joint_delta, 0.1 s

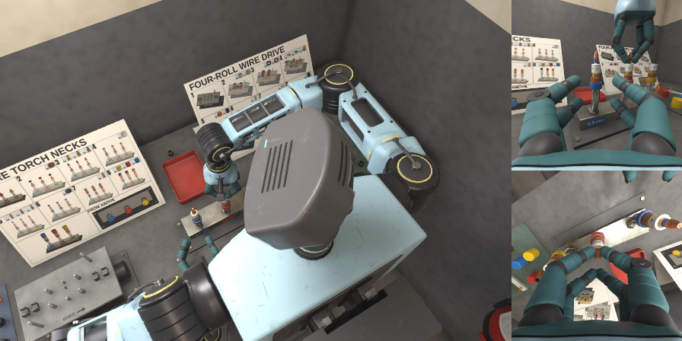R joints 86 14 -95 104 -95 85 -156, 371 27 175, 0 0 -100, 41 91 0, 4, tips 18 -8 131, 19 11 131, -19 5 130, -19 -6 130. L joints 29 55 -121 110 -101 -92 -140, 290 152 120, 90 -38 22, -39 -92 0, 42, tips 19 29 131, 19 -30 132, -19 -29 131, -19 29 131. Torso joints 784. Base. Camera -88 165 1079, 45 -23 -86, -49 -87 -2

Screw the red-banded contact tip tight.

R496511504517496505681496t500514493i500478489m500483490r500518490 L500500500500500500499499t500500500i500500500m500500500r500500500 B500500500
